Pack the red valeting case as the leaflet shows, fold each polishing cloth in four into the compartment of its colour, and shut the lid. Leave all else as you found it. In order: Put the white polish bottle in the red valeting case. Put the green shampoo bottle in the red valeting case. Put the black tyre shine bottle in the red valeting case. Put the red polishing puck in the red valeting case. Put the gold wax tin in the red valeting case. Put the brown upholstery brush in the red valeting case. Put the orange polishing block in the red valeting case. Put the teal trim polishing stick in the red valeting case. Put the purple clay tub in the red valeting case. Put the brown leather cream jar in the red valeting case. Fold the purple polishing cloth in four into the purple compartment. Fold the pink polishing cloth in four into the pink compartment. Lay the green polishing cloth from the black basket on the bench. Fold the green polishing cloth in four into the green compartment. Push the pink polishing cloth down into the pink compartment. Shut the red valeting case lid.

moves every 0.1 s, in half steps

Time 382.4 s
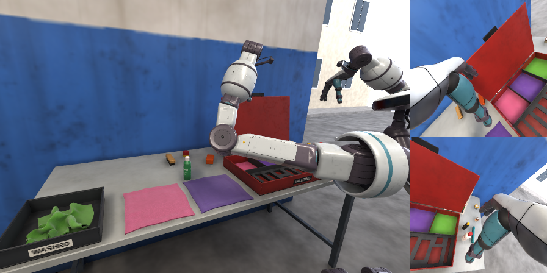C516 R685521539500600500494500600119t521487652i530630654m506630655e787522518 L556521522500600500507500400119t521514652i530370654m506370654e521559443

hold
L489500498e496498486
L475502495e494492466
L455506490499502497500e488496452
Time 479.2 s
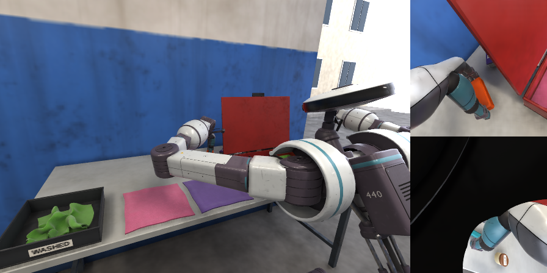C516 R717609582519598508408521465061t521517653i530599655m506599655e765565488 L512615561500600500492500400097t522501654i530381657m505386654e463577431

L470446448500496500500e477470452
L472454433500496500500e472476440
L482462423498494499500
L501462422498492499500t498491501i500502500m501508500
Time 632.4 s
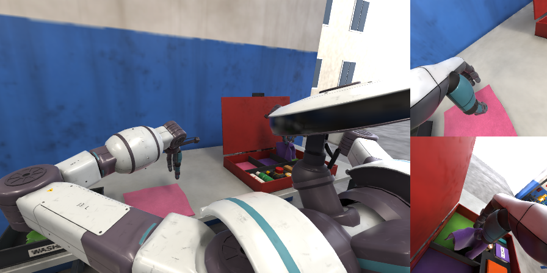C516 R642595564514599507590485540003t517541653i530562654m506566655e665561448 L466606466503600501535500406065t521485654i530399655m506400655e404565348

R466520487
R467522486
R470522485e495502504
R471522486
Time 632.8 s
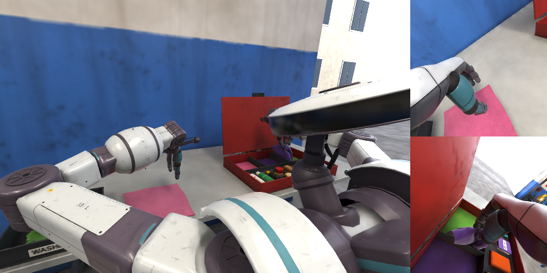C516 R635600561514599507590484540003t517541653i530562654m506566655e664562449 L466606466503600501535500406065t521485654i530399655m506400655e404565348

R469520487
R468522488
R468522488
R469524487
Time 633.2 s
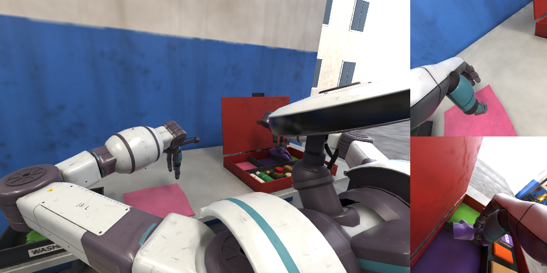C516 R628605558514599507590484540003t517541653i530562654m506566655e663564449 L466606466503600501535500406065t521485654i530399655m506400655e404565348

R469522487
R469522487499500502500
R469522487
R469522487497502501500e491502504
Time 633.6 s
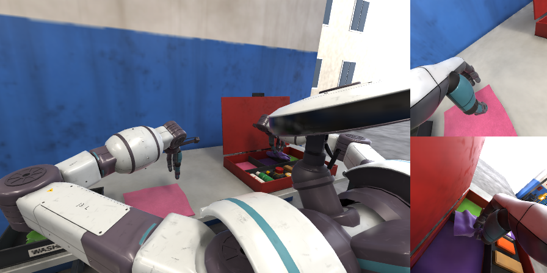C516 R621609555513599506590485540003t517541653i530562654m506566655e661567450 L466606466503600501535500406065t521485654i530399655m506400655e404565348

R469520487
R469518487499500502500
R467516486498500503500
R470518485
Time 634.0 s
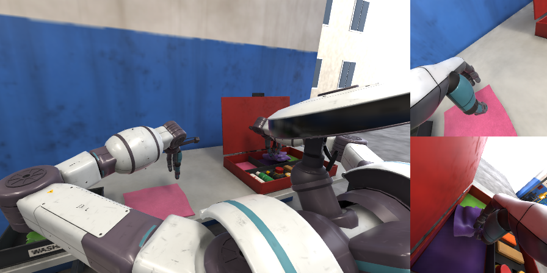C516 R615613552512599505591487540003t517541653i530562654m506566655e659568451 L466606466503600501535500406065t521485654i530399655m506400655e404566348

R469516487499500502500
R472512489
R478508490499500502500
R486506492
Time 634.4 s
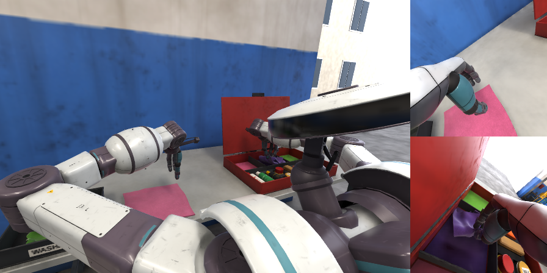C516 R609616550511599505591487540003t517541653i530562654m506566655e657570452 L466606466503600501535500406065t521485654i530399655m506400655e404566348

R493504496
hold
hold
hold
R493502496
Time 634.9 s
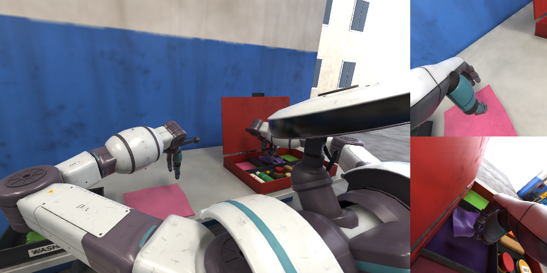C516 R609616549511599505591488540003t517541653i530562654m506566655e657570452 L466606466503600501535500406065t521485654i530399655m506400655e404566348

R485506494
R480510491499500502500e494498503
R478510490
R476508489
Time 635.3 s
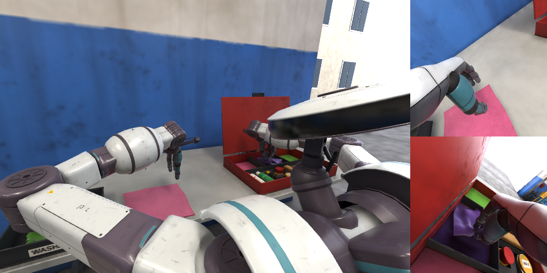C516 R604618547510599504591489541003t517541653i530562654m506566655e656570453 L466606466503600501535500406065t521485654i530399655m506400655e404566348

R474508490499500502500
R474506490
R475506488499500502500
R477506487
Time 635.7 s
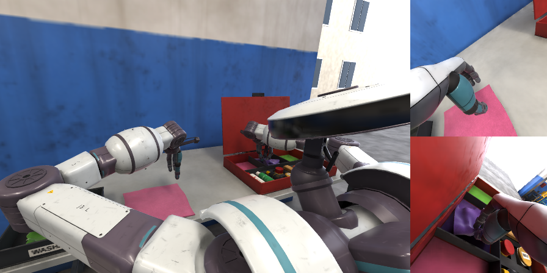C516 R599620545509599504591490541003t517541653i530562654m506566655e654571454 L466606466503600501535500406065t521485654i530399655m506400655e404566348

R481504489498500503500
R483502493
R488502493
hold
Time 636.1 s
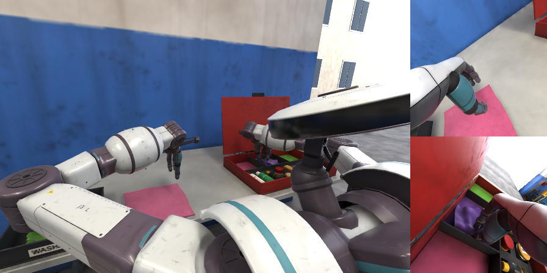C516 R596620543508600503591491541003t517541653i530562654m506566655e653572454 L466606466503600501535500406065t521485654i530399655m506400655e404566348

R498500499
hold
hold
R500500500502506501500
R501498498503510502500
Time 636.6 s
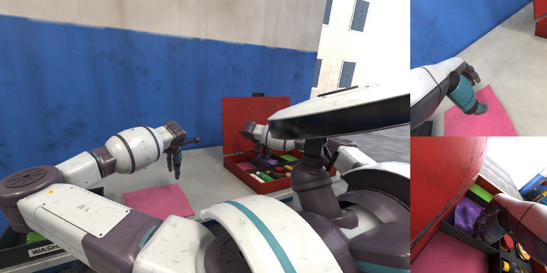C516 R596620543508600504591491540003t517541653i530562654m506566655e652572454 L466606466503600501535500406065t521485654i530399655m506400655e404566348

R502498497502514504500e497490501
R505498496502516504500e495484501
R505498496502516504500e495486501
R502498497502516504500e495490501
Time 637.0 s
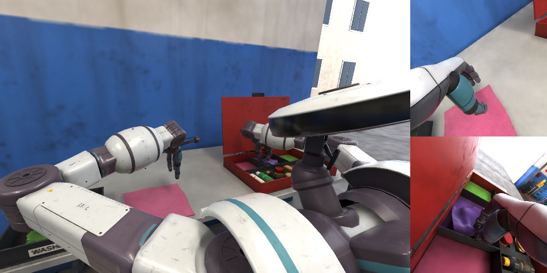C516 R596620542506600505595493529003t517541653i530562654m506566655e652570454 L466606466503600501535500406065t521485654i530399655m506400655e404565348

R502500497502516504500e496494502
R504498498502516504500e496496502
R505500496501516503500e497494501
R505496496502516504500e495486501
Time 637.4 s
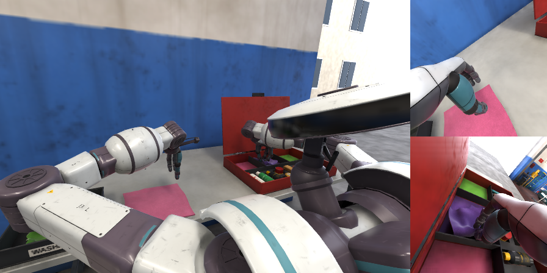C516 R597620542504600507598495518003t517541653i530562654m506566655e651569455 L466606466503600501535500406065t521485654i530399655m506400655e404566348

R502498497502514504500e497484501
R504498498502514504500e497486501
R504502498501512503500e497492501
R502498501501508503500e497492501
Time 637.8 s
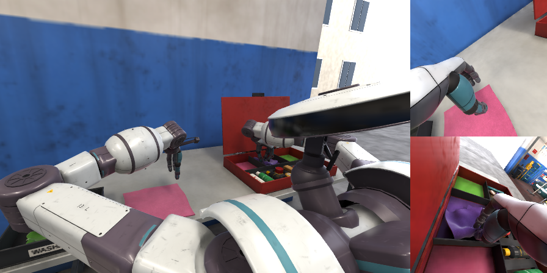C516 R598619541502600508600497508003t516541653i530562654m506566655e650566455 L466606466503600501535500406065t521485654i530399655m506400655e404565348

hold
hold
hold
hold
R502498501
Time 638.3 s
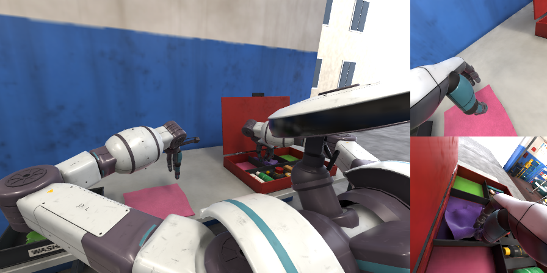C516 R598619541502600508600498507003t516541653i530562654m506566655e650566455 L466606466503600501535500406065t521485654i530399655m506400655e404566348

R506496501t506511497i500500499m500500498e503486499
R510494503t505500499i500513501m499510499e504478498
R511492502t505492500i500520501m500512499e503478499
R508488502t504489501m500514500e504480498
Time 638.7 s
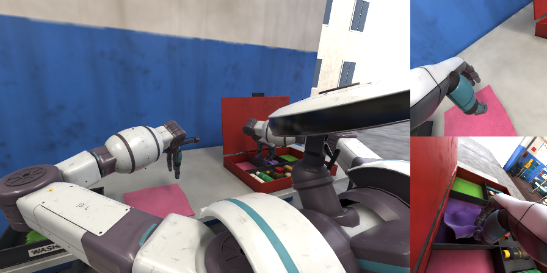C516 R600618542502600508600498507018t521538653i530576654m506576654e651562454 L466606466503600501535500406065t521485654i530399655m506400655e404565348

R508486502500498500500t502489501i500514500m500512501e503478499
R506474506500490500500t500496500i500506500m500507501e510468494
R509470505501480498500i500502500e518472492
R508464507501470498500e529476486
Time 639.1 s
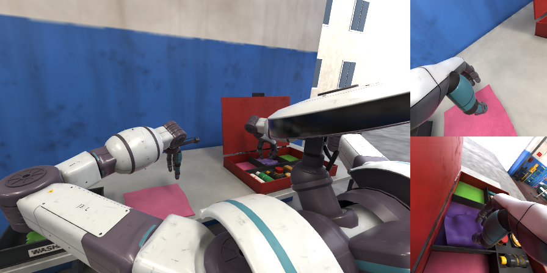C516 R601613543502600508599497517033t521531653i530585655m506584655e653557453 L466606466503600501535500406065t521485654i530399655m506400655e404566348

R510468506499466497500e535482483
R509478508498464499500e539488481
R508492507499462497500e538496482
R507492508501462498500e541494480
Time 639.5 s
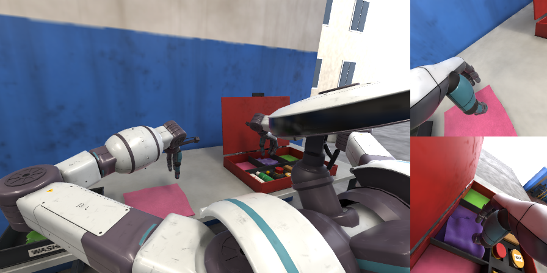C516 R603608544501600508590495543033t521531653i530584655m506584655e660554450 L466606466503600501535500406065t521485654i530399655m506400655e404565348

R508496507500462500500
R509496508500464500500
R508492509500464500500
R510496506501462498500
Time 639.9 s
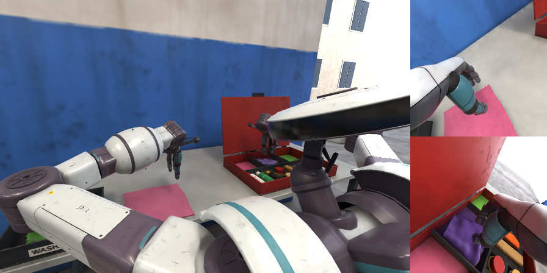C516 R604607546500600508575495566033t521531653i530584655m506584655e668554446 L466606466503600501535500406065t521485654i530399655m506400655e404566348

R509496505500462500500
R508496507500462500500
R509498508500464500500
R509498508500464500500
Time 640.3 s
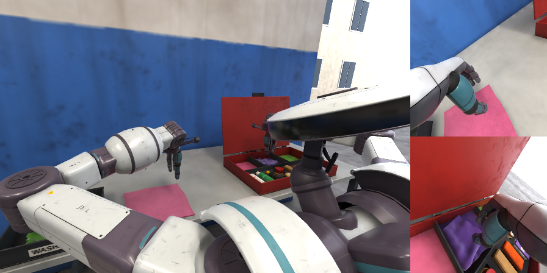C516 R606607547500600507555494584033t521531653i530584655m506584655e675556442 L466606466503600501535500406065t521485654i530399655m506400655e404566348

R509498508500462500500
R508498507500462500500
R508498507500464500500
R508498507500464500500e528502479
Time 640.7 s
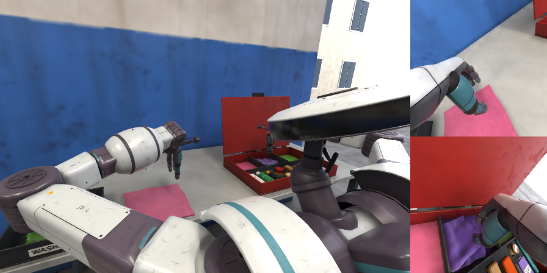C516 R608606549499600507530494595033t521531653i530584655m506584655e682558438 L466606466503600501535500406065t521485654i530399655m506400655e404566348

R508500507500462500500e525500480
R508498507500462500500
R508500507500462500500
R507500508500464500500
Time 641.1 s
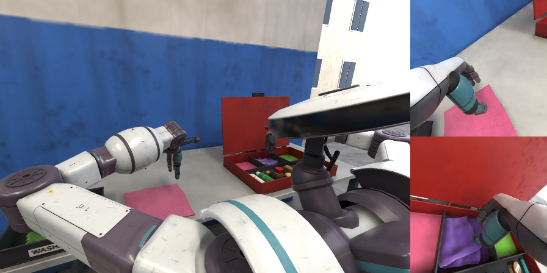C516 R609606550499600506505494600033t521531653i530584655m506584655e686558434 L466606466503600501535500406065t521485654i530399655m506400655e404566348

R507500508500464500500
R508502507500462500500
R508500507500464500500
R506500506500466500500e504498498
